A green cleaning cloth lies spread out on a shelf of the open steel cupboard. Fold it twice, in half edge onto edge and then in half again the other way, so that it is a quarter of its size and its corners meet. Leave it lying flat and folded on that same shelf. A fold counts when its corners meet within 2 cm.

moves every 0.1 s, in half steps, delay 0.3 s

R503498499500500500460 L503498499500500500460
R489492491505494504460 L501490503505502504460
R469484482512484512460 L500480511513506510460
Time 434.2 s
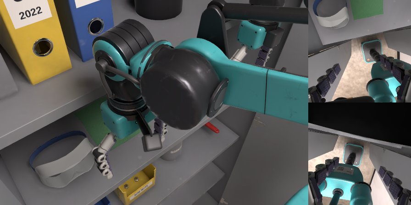C546 R552607377500600500577500564116e638528315 L486612323500600500578500563116e568528258

R450476469520476520460 L499470517521508516460
R443474466523472523460 L500466520526510520460
R441474465522472525462 L498466519528510521460
R438474466521472527500 L497466521528510521460
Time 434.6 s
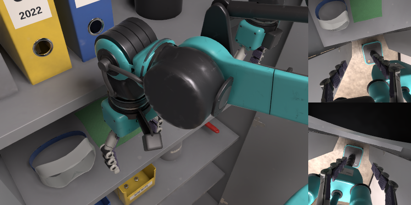C546 R548606375495600506572500569066e641529315 L486610325495600506579500561076e571529255

R438474468520470529500 L495466522529510519469
R439474469520470529500 L497466523529510519500
R442474468518470530500 L497468521529510519500
R442474468517470531500 L497468521529508519500
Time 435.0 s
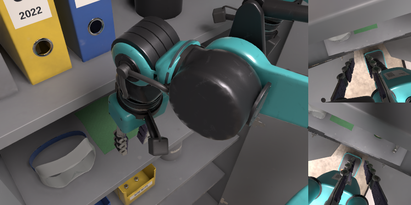C546 R537602369478596516559500580028e648530315 L485604329485596523583500556027e579532250

R442474468515470531500 L497468521529508517500
R442474468514470532500 L496468520529510517500
R441476470512470532500 L496468520529510517500
R441476470510470533500 L496470520529510517500
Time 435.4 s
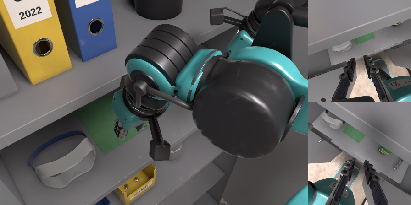C546 R526597364459589520544500590028e653532317 L484599333476589540586500551027e587537246

R442476472510472533500 L496470520528510515500
R446478474508474532500 L496472518527510514500
R461484480505480524500 L496478514521506512500
R479490488502488514500
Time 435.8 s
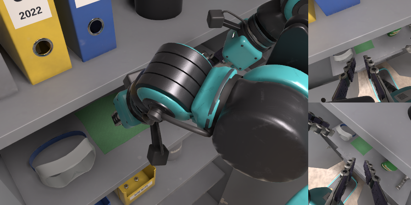C546 R516594359440578517527500596028e656533317 L483594337471578556589500546027e593540246

hold
L503496499
hold
hold
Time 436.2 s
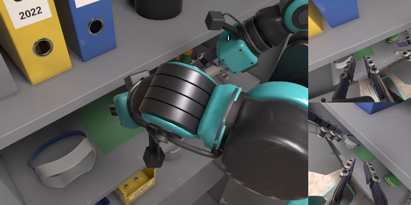C546 R510592357431571513519500598028e656533317 L482592339469571563590500543027e596541247

hold
hold
R503496499 L503496499
hold
L503496497
R503496499
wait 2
R501498498 L503498499
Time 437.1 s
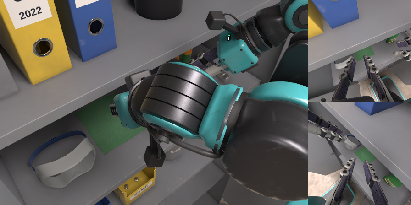C546 R511592357431571513519500598028e656533317 L483592338469571563590500543027e596542247

R501504498e500506500 L503504499e499506502
R501514498e500518500 L503514499e499516502
R503528499e501532498 L503528499e499530502
R503540499e501544498 L503540499e498540504
R503550499e500548500 L502550501e498546504
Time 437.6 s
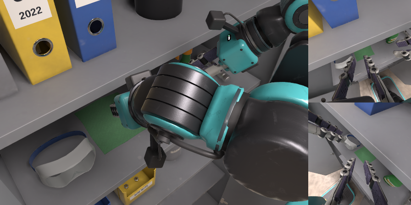C546 R510592357431571513519500598028e656534317 L483592338469571564590500543027e596543247

R501558498e498550499 L500558500e498548504
R501556498e500550500 L501556498e498550504
R501552498e500552500 L501552498e501550503
R503548499e501552498 L503548499e501550503
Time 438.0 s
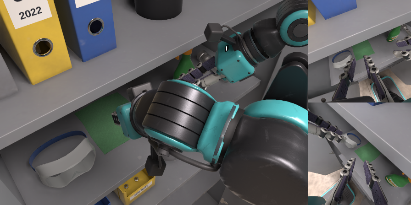C546 R511600357431571513519500598028e656542317 L483600338469571564590500543027e596550247

R503548499e501552498 L503548499e499550502
R503546499e501552498 L503546499e499550502
R501548498e500552500 L501548498e501550503
R501548498e500552500 L501550498e499550502
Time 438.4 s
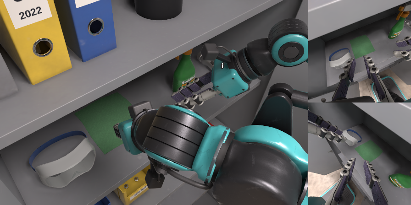C546 R511610357431571513519500598028e656551317 L483610338469571564590500543027e596559247

R501548498e500552500 L501548498e499550502
R503548499e501552498 L503548499e499550502
R503548499e501552498 L503546499e499550502
R503548499e501552498 L503548499e499550502
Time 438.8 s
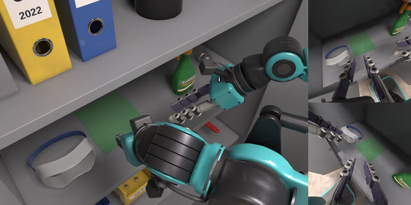C546 R510619357431571513519500598028e656560317 L483619338469571564590500543027e596568247

R503546499e500552500 L503546499e499550502
R501546498e500550500 L503548499e499550502
R501546498e500550500 L501546498e499548502
R501546498e500550500 L501546498e498548504
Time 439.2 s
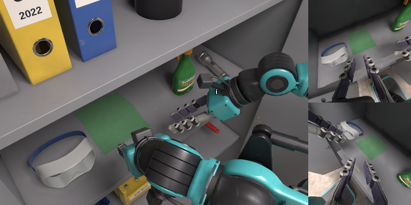C546 R511628357431571513519500598028e656569317 L483628338469571564590500543027e596577247

R503546499e501550498 L501546498e498548504
R503542499e501550498 L503542499e499548502
R503532499e503550499 L503532499e499548502
R501520498e503536499 L503518499e499534502
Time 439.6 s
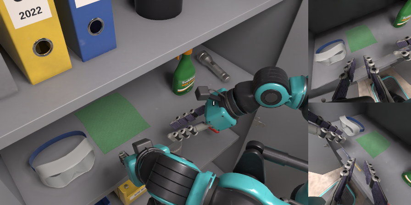C546 R510636357431571513519500598028e656577317 L483636338469571564590500543027e596586247

Re501520498 Le499518502
hold
L500500500
hold
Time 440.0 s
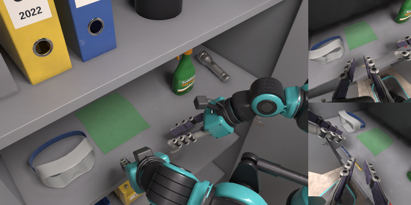C546 R511642357431571513519500598028e656584317 L483642338469571564590500543027e597592247

hold
hold
R477502527 L481502522
R453508556 L458508549
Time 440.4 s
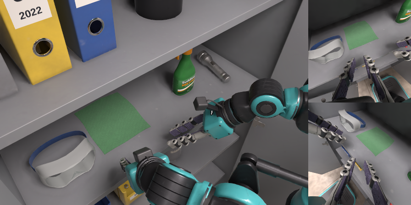C546 R510642356431571513519500598028e656584317 L483642338469571564590500543027e596592247

R429514582 L435514572
R418522591 L427522581501502498500
R423532591 L430532579
R431540583 L439540574
R450548563 L454548554
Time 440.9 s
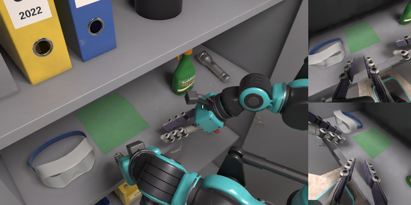C546 R502644366431571513519500598028e641578319 L475644347469571564590500543027e582584251

R470550539 L471550535
R487542519 L489542515
R498528504502500501491 L498528504500500500491
R498514499 L506514501
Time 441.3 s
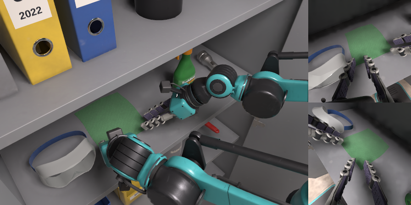C546 R490652380431571513518500598028e624575326 L465652359470571564590500543027e567577260

R496506498500500500481 L507504503500500500482
R494504499 L511502505
R492502499498500499495 L510500507500500500495
R490502498 L512502507500500500495
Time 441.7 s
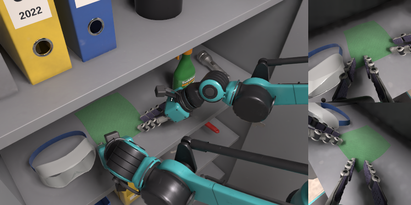C546 R489656381430570513519500598013e621575327 L464657361470570564590500543013e564577262

R492502499 L510500507
R495500498 L509498504
hold
hold
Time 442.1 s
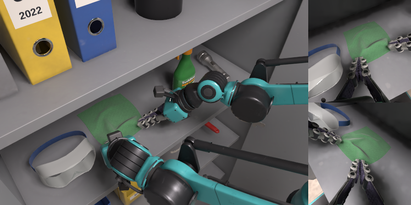C546 R488657381430570513519500598002e620575328 L466657362470570564590500543000e565577261

hold
hold
hold
hold
L497498497498500499512
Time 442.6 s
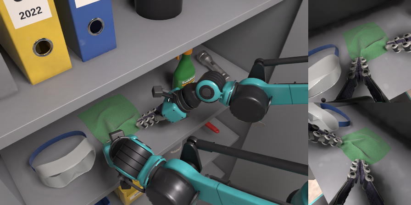C546 R487657381430571513519500598002e619575328 L466657362470570564590500543000e565577261

L493498495498500499521
L492498492
L491498491500500500528
L492500492
L492500494
L493500495
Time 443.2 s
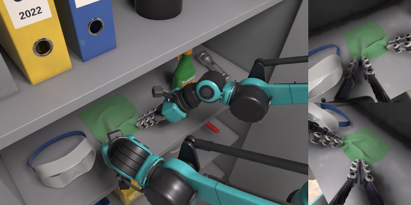C546 R487657381430570513519500598002e619575328 L465657361470571564590500543027e564577261

hold
hold
hold
R504496502
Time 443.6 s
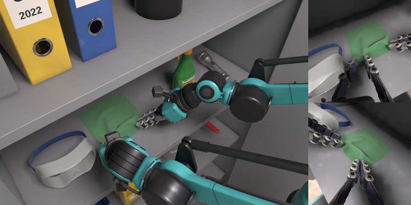C546 R487657381430570513519500598002e619575328 L464657361470571564590499543027e564577262

R508494506
R514494508
R516494509
R513496506 L502494496
L503488499
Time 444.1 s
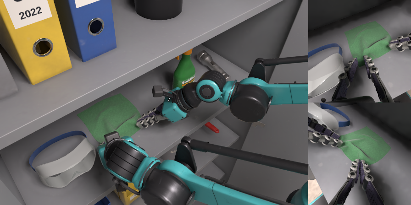C546 R488656382430571513519500598002e620575328 L464657361470571564590499543027e564577262

L512486507
L522488514
L520494513
L512496507
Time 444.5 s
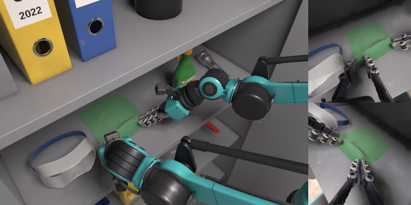C546 R489656383430571513518501598002e621575327 L464656361470571564590499543028e565577262

hold
hold
hold
L504502500
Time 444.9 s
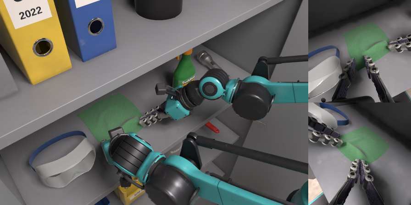C546 R489656383430571513519501598002e621575327 L466655363470571564590500543028e565577260

L504508500
L504508500
L504506502500500500491
L507502503
L511502505500502500490
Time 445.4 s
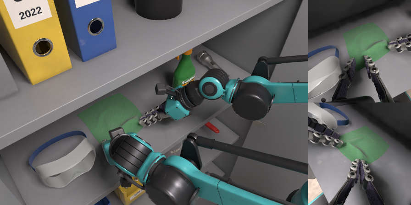C546 R489656383431571513519500598002e621575327 L467656363470571564590500543028e565577261

L512502507500502500490
L512502507500500500491
L512502507500500500492
L513502506
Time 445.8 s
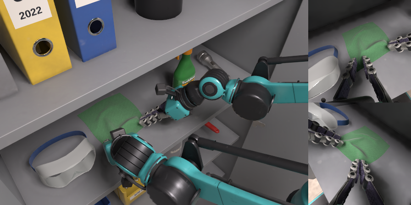C546 R489656383430571513519500598002e621575327 L467657363470570564591500542016e565577260

L509500504499500497495
hold
hold
L503498499
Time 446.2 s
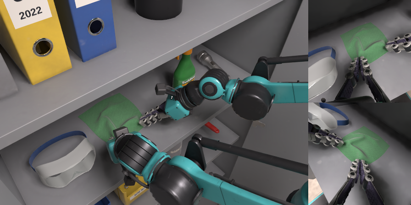C546 R489656383431571513519500598002e621575327 L469657365469570564591501543002e565577260

hold
hold
R514472489503500503500 L514474489504500502500
R527448479503500508500 L528446477507500503500
R545422467503498512500 L547418464511498505500
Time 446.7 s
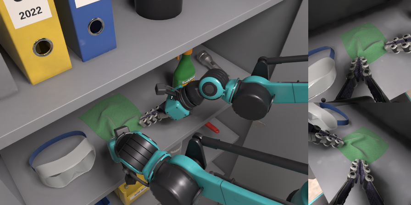C546 R489656383431571513519500598002e621575327 L469657365470571564590500543001e565577260

R560412463502498514500 L560406459514498508500
R569408467503498517500 L571406463516496509500
R576410472503496519500 L577408469517496510500
R578408477504496521500 L580408472520496509500
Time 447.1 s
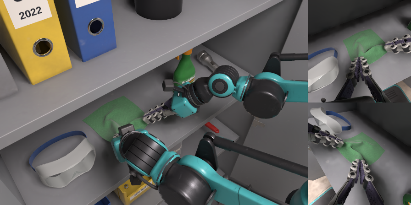C546 R495645378427567513518500598002e633576321 L475646360468567567590500543001e576582250

R576406481503496523500 L579404476522498510500
R564400484504498521500 L565400481520498509500
R549398489503498519500 L550398485518498508500
R529410493502498514500 L530410491515498506500
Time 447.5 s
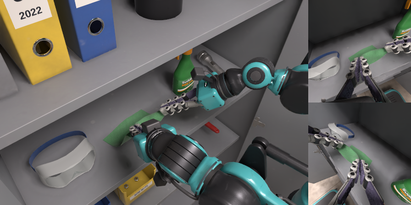C546 R508630374419558513516500599002e650583309 L488630355463558573589500546001e590593235

R514430498501498512500 L515430496511500505500
R499470506 L502470505505500502500
R490508513500500500500 L492508514500500500500
R478542525500500496500 L480540526496500498500
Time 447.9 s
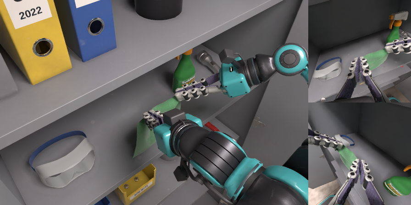C546 R515614373414550513515500599002e656587302 L495614353460550577589500547001e592600227

R469558535499500493500 L470558537493500497500
R461564544500500491500 L463564545491500496500
R458562549498500490500 L458562549492500494500
R457558553498500490500 L458558551491500496500
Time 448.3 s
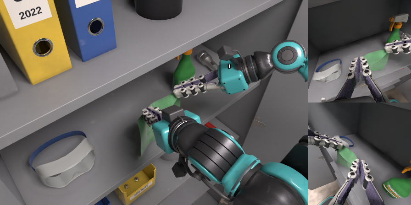C546 R512619376415551513515500599002e651585304 L492619356460551576589500546001e589596229

R458554551498500490500 L458554551491500496500
R463546545500500491500 L462546547491500496500
R469536536500500491500 L468536538493500495500
R481522524 L481520524
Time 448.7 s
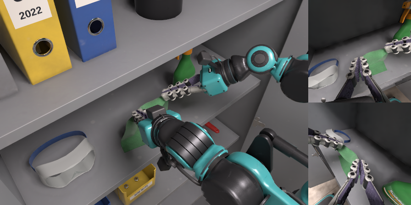C546 R504630385418556512514500599002e639579312 L485630366461555574589500546001e580587239

L491508509498500499500
R501500503
R503498499 L503498497
hold
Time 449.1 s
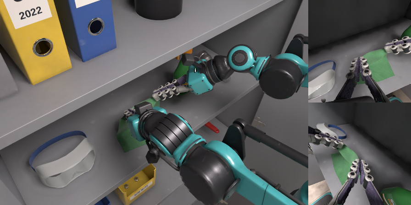C546 R499636391420559511514500599002e632577318 L480635371463559572589500546001e573582245

hold
hold
hold
hold
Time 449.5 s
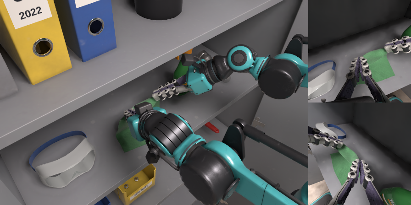C546 R499636391420559512514500599002e632577318 L480636371462559572589500546001e573582246

hold
R502518490499510493500 L495518498493508497500
R503538479498518486500 L491538496487516494500
R505556465497524481500 L490558487482524492500
R510562458495522481500 L497564477480524491500
R520562450497516483500 L511564465484518493500
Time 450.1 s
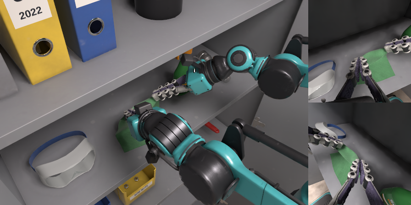C546 R500637390422561514517500598002e633577318 L480637371465560571590500544001e572581248

R527558449497510488500 L520558459489510495500
R525550459 L523550462
R517542471 L518540473496502498500
R511528485 L508526486
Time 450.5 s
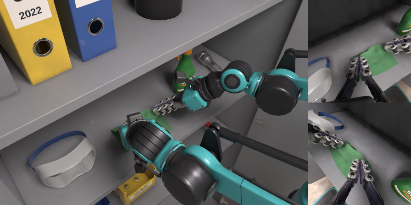C546 R501649383431569521529500596002e636577319 L479649367476569569594500533001e571579253

R505514493498500499509 L501514494498502499510
R507504499 L496504494
R510498498498500499520 L494500493498500499518
R512498497 L492498492
